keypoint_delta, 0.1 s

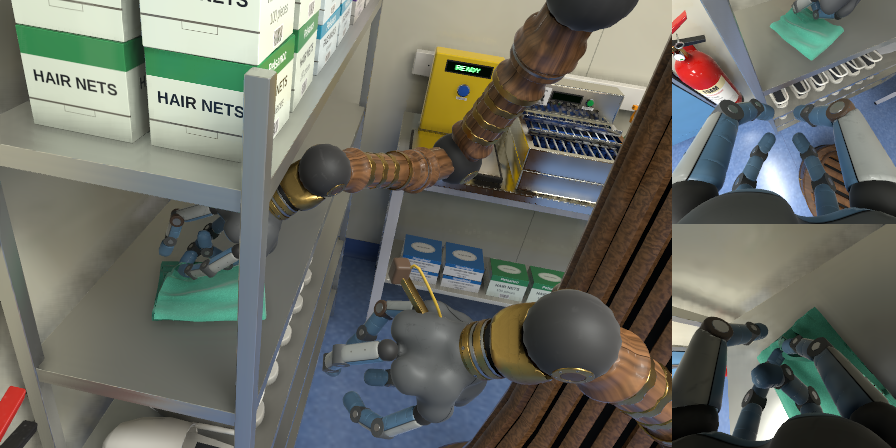R -181 564 714, -74 67 -10, 65 75 12, 0, tips 0 -45 179, 10 0 178, 0 -26 113, -10 0 178. L 89 516 467, -58 70 41, 0 -50 86, 45, tips 0 32 179, 33 0 179, 0 -32 179, -32 0 179. Camera 1571, 6 54 84, 99 -12 0

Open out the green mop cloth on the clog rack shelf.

R528488519492490502491492501t500500500i494500496m500500501r504500498 L501500500499502497499497504t500500500i500500500m500500500r500500500
